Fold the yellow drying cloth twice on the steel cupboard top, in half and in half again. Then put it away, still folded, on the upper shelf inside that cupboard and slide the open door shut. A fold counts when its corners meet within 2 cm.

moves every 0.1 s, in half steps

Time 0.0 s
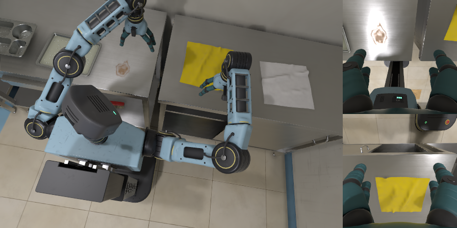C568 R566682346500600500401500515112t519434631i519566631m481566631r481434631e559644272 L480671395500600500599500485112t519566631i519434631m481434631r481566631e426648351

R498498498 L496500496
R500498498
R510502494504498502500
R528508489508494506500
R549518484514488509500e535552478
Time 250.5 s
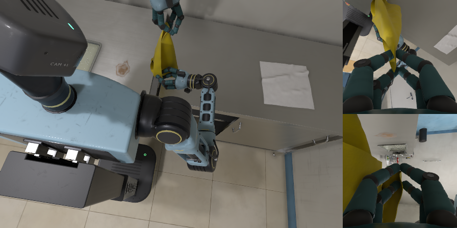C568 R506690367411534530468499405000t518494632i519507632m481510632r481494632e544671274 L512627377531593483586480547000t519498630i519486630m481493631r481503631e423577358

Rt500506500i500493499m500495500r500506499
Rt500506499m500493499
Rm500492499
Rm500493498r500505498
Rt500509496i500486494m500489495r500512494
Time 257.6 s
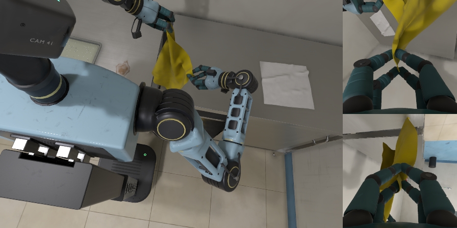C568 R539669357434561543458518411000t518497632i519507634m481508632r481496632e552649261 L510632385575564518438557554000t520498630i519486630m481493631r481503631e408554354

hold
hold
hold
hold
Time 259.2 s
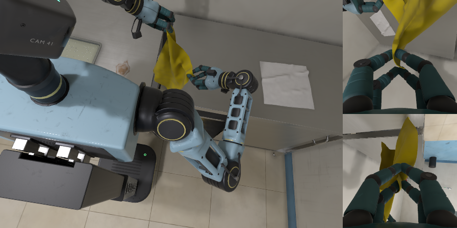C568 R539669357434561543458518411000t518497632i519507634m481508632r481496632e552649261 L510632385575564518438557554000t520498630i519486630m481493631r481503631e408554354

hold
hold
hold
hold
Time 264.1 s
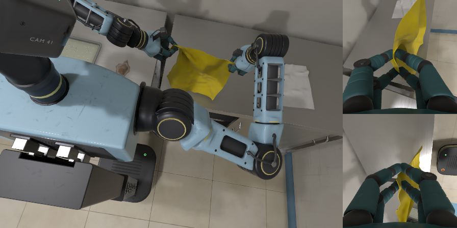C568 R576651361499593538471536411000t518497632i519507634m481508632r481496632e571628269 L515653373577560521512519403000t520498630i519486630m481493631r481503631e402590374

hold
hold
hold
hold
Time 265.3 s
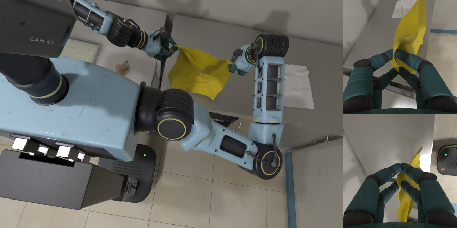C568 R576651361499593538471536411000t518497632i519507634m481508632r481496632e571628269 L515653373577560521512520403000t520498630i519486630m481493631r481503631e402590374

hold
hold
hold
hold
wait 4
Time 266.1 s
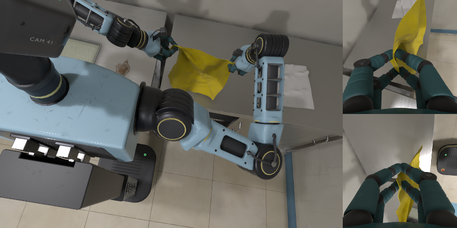C568 R576651361499593538471536411000t518497632i519507634m481508632r481496632e571628269 L515653373577560521512520403000t520498630i519486630m481493631r481503631e402590374

hold
hold
hold
hold
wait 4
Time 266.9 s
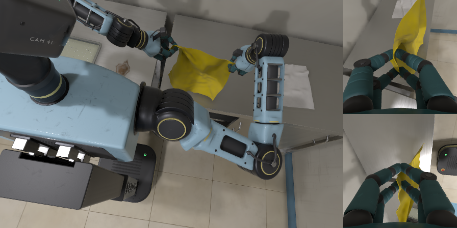C568 R576651361499593538471536411000t518497632i519507634m481508632r481496632e571628269 L515653373577560521512520403000t520498630i519486630m481493631r481503631e402590374

hold
hold
hold
hold
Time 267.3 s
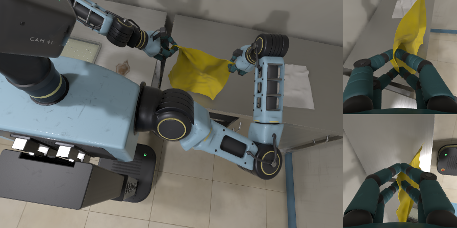C568 R576651361499593538471536411000t518497632i519507634m481508632r481496632e571628269 L515653373577560521512520403000t520498630i519486630m481493631r481503631e402590374

hold
hold
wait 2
R499502488500500498500 L495504488500502500500
R503508480500498496500 L493510478500504502500
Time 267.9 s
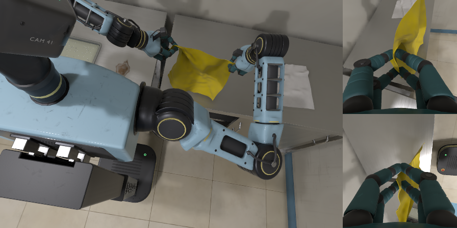C568 R576651361499593538471536411000t518497632i519507634m481508632r481496632e571628269 L515653373577560521512520403000t520498630i519486630m481493631r481503631e402591374

R504514468500498494500 L492518464500506502500
R506516460500496492500 L492522452500508502500e500534504
R508520454500496490500 L491526446502508502500e502540504
R510524453500496490500 L489530446502510502500e500542504
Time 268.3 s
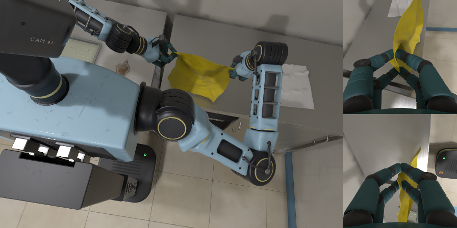C568 R578653356502593538474537411000t518497632i519507634m481508632r481496632e568632265 L514656367577561519508520402000t520498630i519486630m481493631r481503631e402595374

R508534462498496490500 L492538454502510504500e508536502
R507542472496498492500 L492548466504510504500e514536499
R504552490494498496500 L495554484506508506500e516532499
R502556504492500498500 L498558504506508506500e516528499
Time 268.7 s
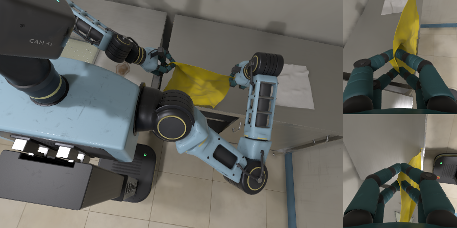C568 R579660351505593536477537410000t518497632i519507634m481508632r481496632e564635260 L513663361577562516502522403000t520498630i519486630m481493631r481503631e403600374

R503554522492500500500e508496506 L501554522506504504500e512526497
R502550534492500500500e523484529 L502552534506502504500
R502546542492500500500 L502548540506502502500
R504544544492500500500 L502544544506500502500
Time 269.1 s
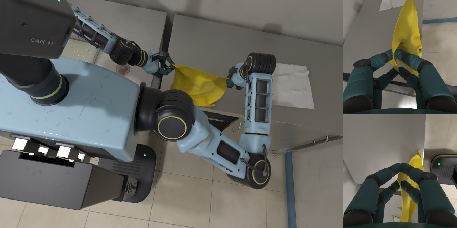C568 R580668355504595532477532408000t518497632i519507634m481508632r481496632e567633264 L514672366576563516500525403000t520498630i519486630m481493631r481503631e405604374

R504542546494500500500 L502542546506500502500
R504540546494500500500 L504542546506500504500
R504540546494500500500 L504542546506500504500
R504540546494500500500 L504544546
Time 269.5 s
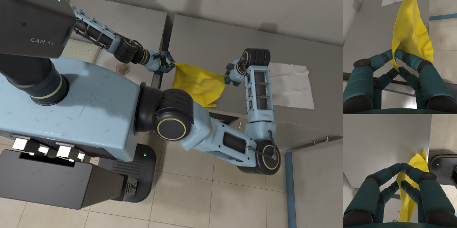C568 R581675363504596528477528407000t518497632i519507634m481508632r481496632e572628271 L515679373575564518499528404000t520498630i519486630m481493631r481503631e407607374

R504540548494500500500 L504542548506500502500e520518493
R506540548496500500500e525458563 L502542548506498502500e520518493
R508538548496502500500 L502540548506498502500
R510536548 L502538550506498502500
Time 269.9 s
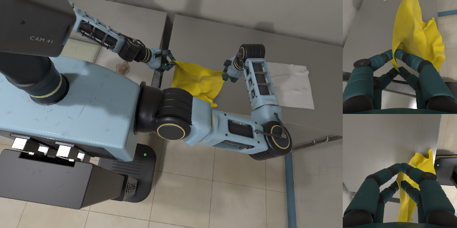C568 R582682371503597524477524406000t518497632i519507634m481508632r481496633e576621281 L516686381574564520499531405000t520498630i519486630m481493631r481503631e409611373

R510534548498502500500 L504536550506500502500
R506534550498500500500 L504536550508500502500
R504534552m500469479 L504534550508500502500
R503534554 L504534550508500502500
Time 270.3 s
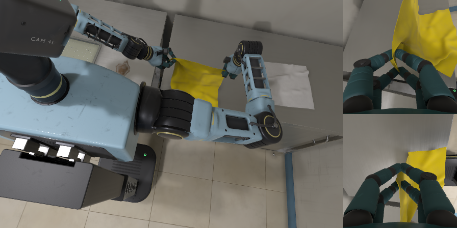C568 R584688378503597522476522405000t518497632i519507634m481507632r481496633e574628289 L517692389573564522499534406000t520498630i519486630m481493631r481503631e413614371

R501532554500500500500 L504534550506500502500
R500530550498500500500 L504532548506498502500
R500526542 L502528540506498502500
R500522534 L501522532
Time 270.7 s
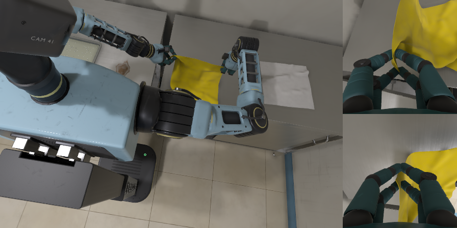C568 R585694386502598521476521405000t518497632i519507634m481507632r481496633e570635299 L518697397573564524498537407000t520498630i519486630m481493631r481503631e417617369

R499514522 L499514520
hold
hold
hold
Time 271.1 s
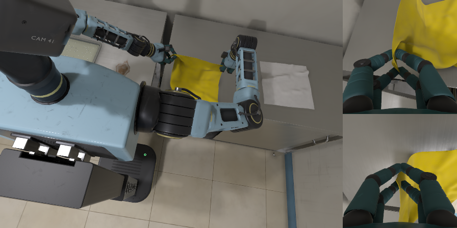C568 R585696389503598521476521405000t518497632i519507634m481507632r481496633e569636302 L519699400572564525499538407000t520498630i519486630m481493631r481503631e419618368

hold
hold
hold
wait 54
Le494514498
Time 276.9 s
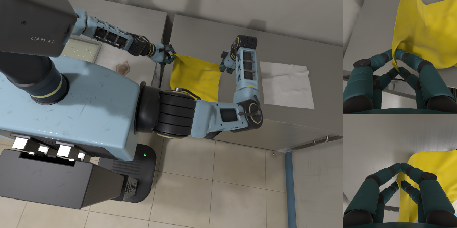C568 R585696389503598521476521405000t518497632i519507634m481507632r481496633e569636302 L519699400572564525499538408000t520498630i519486630m481493631r481503631e419618368

Le486526499
Le478538497
Le476546493
Le473554489
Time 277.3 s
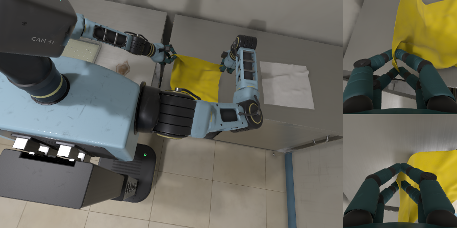C568 R585696389503598521476521405000t518497632i519507634m481507632r481496633e569636302 L519699400572564525499538407000t520498630i519486630m481493631r481503631e416623368

Le473562483
L496498498e473574475
Le476580465
R496494496 L496496498e482576461
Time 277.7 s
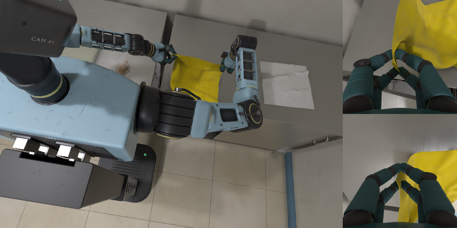C568 R585696389503598521476521405000t518497632i519507634m481507632r481496633e569636302 L519699400572564525498538407000t520498630i519486630m481493631r481503631e411633365

R496484492498498500500 L494486494500500502500e485552473
R497472486 L491474488496500504500
R497458480496496498500 L491458480492500506500
R497448474 L491448474490500506500
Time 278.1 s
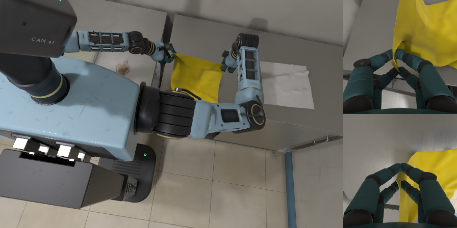C568 R585692388503598520478520405000t518497632i519507634m481507632r481496633e570635301 L518695398571567523498535406000t520498630i519486630m481493631r481503631e408639362

R495442472496496500500 L491440470488500509500
R495440470496496500500 L491438468488500509500
R495440468496496500500 L492438466486500509500
R494442466 L492440466486500509500
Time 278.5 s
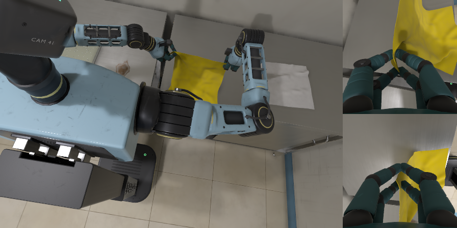C568 R584683383503598518480519404000t518497632i519507634m481507632r481496633e573630297 L517686394567571519496529404000t520498630i519486630m481493631r481503631e406636365

R494446462498496500500 L492442462486500509500
R494446460 L492444460486500509500
R494450460 L492446460486500511500e503470514
R494452460 L492450462488500511500
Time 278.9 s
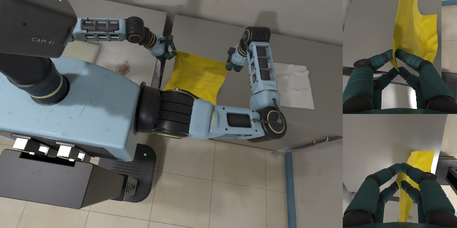C568 R584675378503598518481518404000t518497632i519507634m481507632r481496633e576623291 L516678388564576514495522403000t520498630i519486630m481493631r481503631e405633367

R494458466498498500500 L492454466490500508500
R495466472e507470480 L493464472492500506500
R495478482 L495476482494500504500
hold
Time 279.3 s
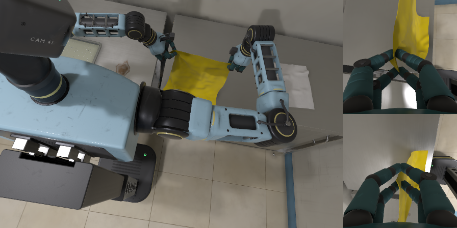C568 R583670374503598518482518403000t518497632i519507634m481507632r481496633e578617287 L515672384561578511495518402000t520498630i519486630m481493631r481503631e405629368

hold
hold
hold
hold
hold
hold
L496498498
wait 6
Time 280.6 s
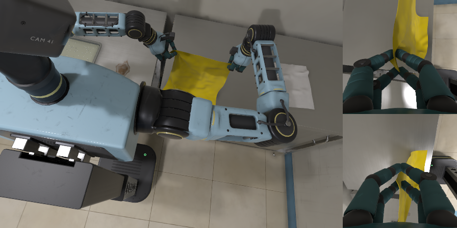C568 R583670374503598517482518403000t518497632i519507634m481507632r481496633e578617287 L515672384561579511494517402000t520498630i519486630m481493631r481503631e406629368

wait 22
L498500500
R498504506502500500500 L498506508502500498500
R501512518 L501512520504500496500
R503520530504500500500 L501520532508500496500
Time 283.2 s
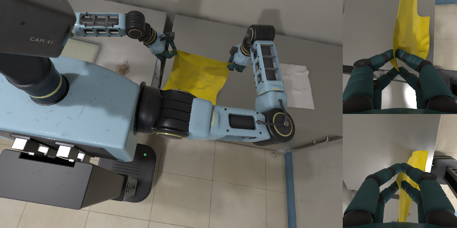C568 R584671375502598518482518403000t518497632i519507634m481507632r481496633e577619288 L516673386562578511495519402000t520498630i519486630m481493631r481503631e406629368

R502526540 L504526540510500496500
R502528544504500500500 L504530544512500495500
R502530546506500498500 L504532544514500493500
R502532544 L504534544514500493500
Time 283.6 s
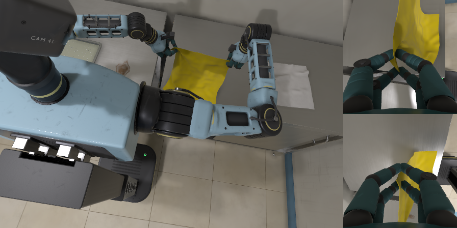C568 R585676383502598520482520404000t518497632i519507634m481507632r481496632e575626294 L517678393563576516495525403000t520498630i519486630m481493631r481503631e407631367

R502534542508500498500 L502536542514500491500
R502536538508500498500 L502538540514500491500
R502538536510500498500 L502540538514500491500
R502540534510500498500 L502542536512500491500
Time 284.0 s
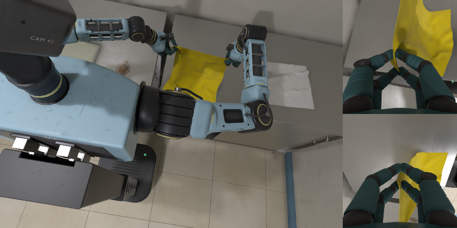C568 R585681389503597523482524405000t518497632i519507634m481507632r481496632e572630300 L518684400567572521496531405000t520498630i519486630m481493631r481503631e408634366

R502542534510500498500 L502544534512500493500
R501544532508500498500 L502546534512500493500
R501544532508500498500 L501546532512500493500
R501546528508500498500 L501548530510498492500
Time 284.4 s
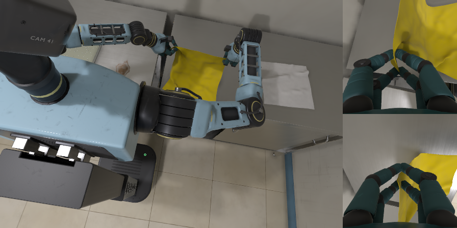C568 R586689395504596527482527405000t518497632i519507634m481507632r481496632e570634303 L519691405569568524497537407000t520498630i519486630m481493631r481503631e411636363

R501546526508500498500 L501546528510498492500
R501540522 L501542524
R501532518506500498500 L499534518506498496500
R499520512 L498522510
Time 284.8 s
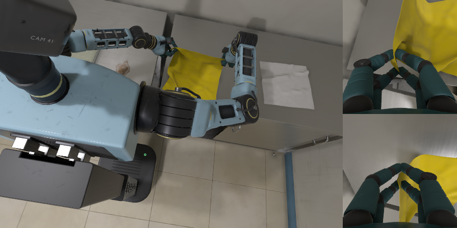C568 R587695399504595530482530406000t518497632i519507634m481508632r481496632e567637307 L520698410571565527498540408000t520498630i519486630m481493631r481503631e415639360

R498510506
L498502500
hold
hold
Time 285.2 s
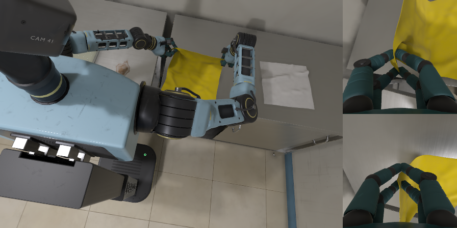C568 R587696399505595531482531407000t518497632i519507634m481508632r481496632e566637307 L520699410571564528499540409000t520498630i519486630m481493631r481503631e416639360

hold
hold
hold
L496496496
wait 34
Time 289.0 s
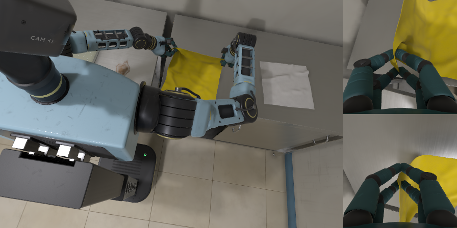C568 R587696399505595531482531407000t518497632i519507634m481508632r481496632e566638307 L520699410571564528499540409000t520498630i519486630m481493631r481503631e416639360

R495500484502500500500 L493500488502500502500
R495504468 L491502482502498506500e494496506
R492508452504500500500 L489506472503496512500
R491510440504500500500 L486506467503496514500
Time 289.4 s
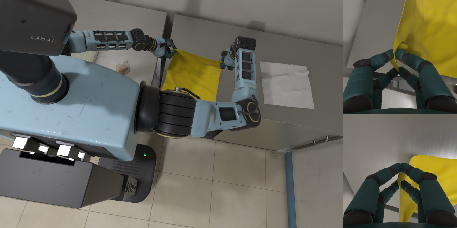C568 R586697395505595532482533407000t518497632i519507634m481508632r481496632e568637303 L519700408569567529498541409000t520498630i519486630m481493631r481503631e415639360

R489514436506500500500 L484510461505496518500
R489518432506502500500 L484512457505496518500
R487520435508502500500e515484431 L484516453505496518500
R487522435508502502500 L486518449505496518500
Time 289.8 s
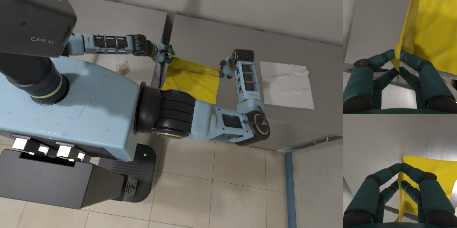C568 R585700385506593536482536409000t518497632i519507634m481508632r481496632e571634292 L517702401561572532496543410000t520498630i519486630m481493631r481503631e413640360

R487524437508502502500 L485518447505496520500
R487526437508504502500 L485520445505496520500e506506494
R487530439508504500500 L485524445505496520500
R487532439508504500500 L485526445505496520500
